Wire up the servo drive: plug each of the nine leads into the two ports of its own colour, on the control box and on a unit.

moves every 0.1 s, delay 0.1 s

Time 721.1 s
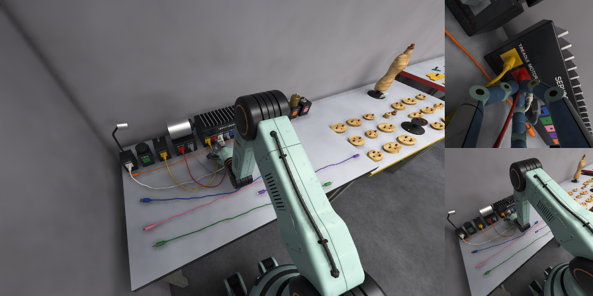C549 R495657398461518590573447542002t500491646i508504647m492505647e522560329

R498501505
R497500505
hold
R496499505
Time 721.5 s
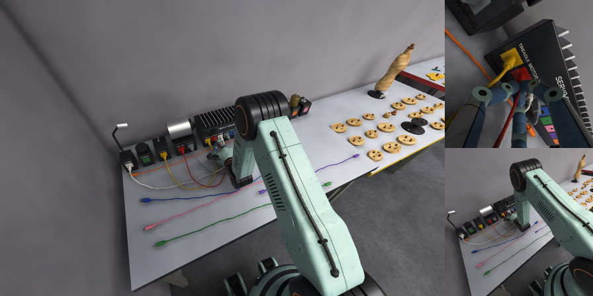C549 R495657398461518590573447542002t500492647i508505648m492506647e522560329

hold
R497499505
hold
R498500506
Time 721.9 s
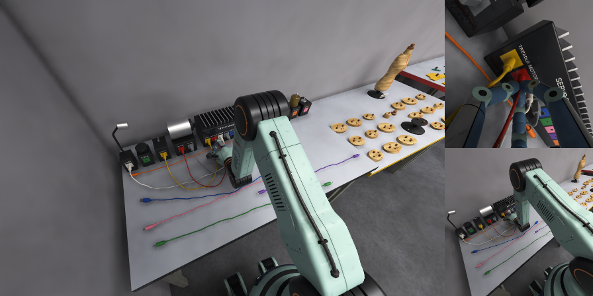C549 R494657398461518590573447542002t500492647i508505648m492505647e522560329

hold
Rt500500501i499499498m502498499
Rt500501500i499498497m503497498
Rt500501500i498498497m505496498
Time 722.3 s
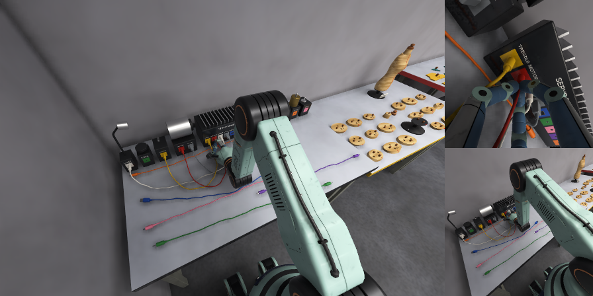C548 R493655397461518590573447542003t500491648i508504647m491505647e521559327

Rt500503498m507496497
R499499503t500504497i497498499m508496497
Rt500506496i496498500m509496496
R499499504
Rt500503499i499501501m502500499
R498500505t500505499i498502501m503501498
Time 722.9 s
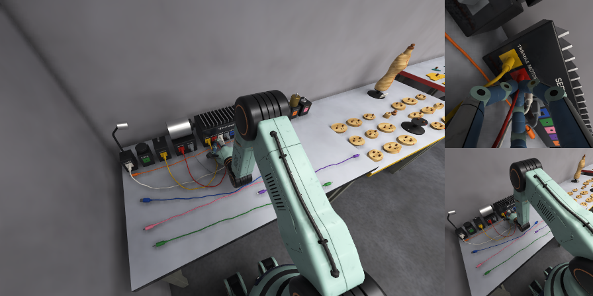C549 R494657399461518590573447542003t500490647i508503646m492504647e522560329

R498501505t500507498m505501497
Rt500509497i498503501m507500496
R497501505t500510496m509499496
R497500505t500510495m510497496
hold
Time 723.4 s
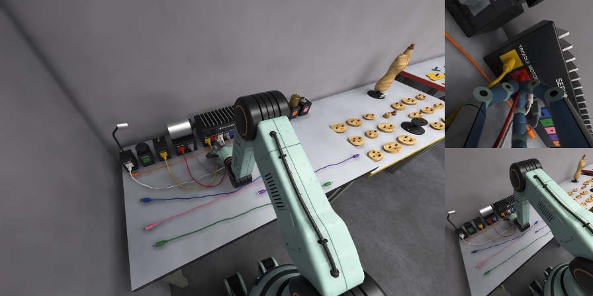C548 R492656397461518590573447542003t500492647i507505647m491506647e521559327

R497499506
R498498506
R498499507
hold
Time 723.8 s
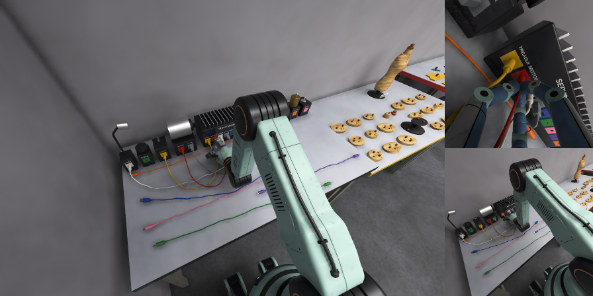C548 R492655397461518590573447542002t500493647i507506647m491507647e521558327

R498500507
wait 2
R499500506
R499500504
R500500503
R501499501
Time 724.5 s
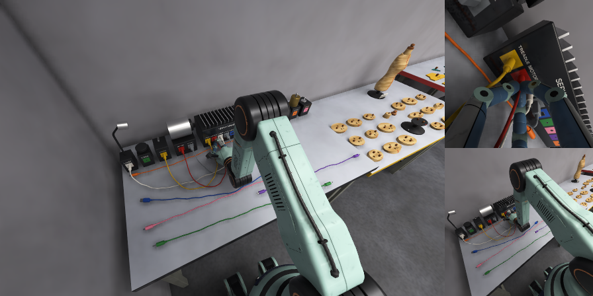C548 R492655397461518590573447542002t500493647i507506647m492507647e521559327

R501499500
Rt500499500i499497499m502496499
Rt500498499i499496498m503493498
Rt500497499i499494497m504490496
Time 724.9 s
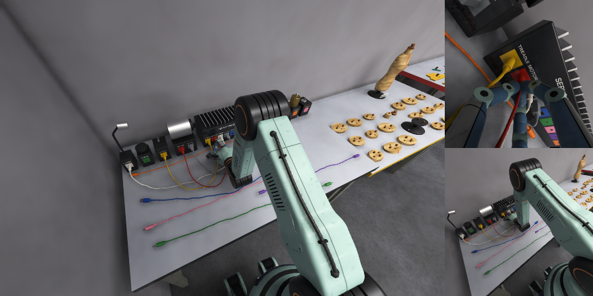C549 R494657398461518590573447542003t500493647i507506647m492507648e522560328

Rt500500498i498495497m506490495
Rt500504497i497497497m508491494
Rt500508497i496500498m509495494
Rt500499498i508505499m500499496
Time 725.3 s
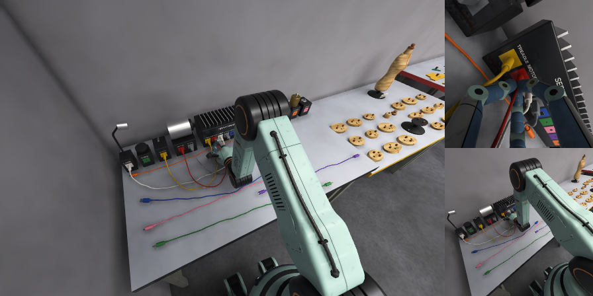C549 R494656398461518590574447542004t500488647i508501646m491501647e522559328

Rt500492498i509505500m494502499
Rt500489497i509504499m490503499
R500500499t500489500i511506500m488505501
Rt500498502i506505501m496504502
